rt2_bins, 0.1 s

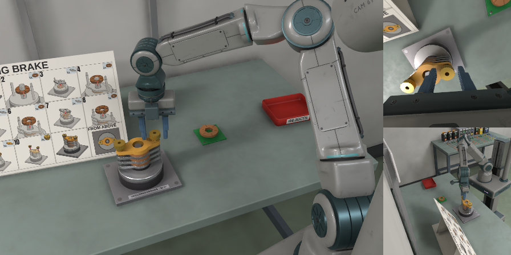R 532 182 991, 0 0 -100, -46 -89 0, 44. Camera -237 526 1657, 68 -40 -61, -52 -86 -1

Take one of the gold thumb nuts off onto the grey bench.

0 128 128 128 128 128 82 153
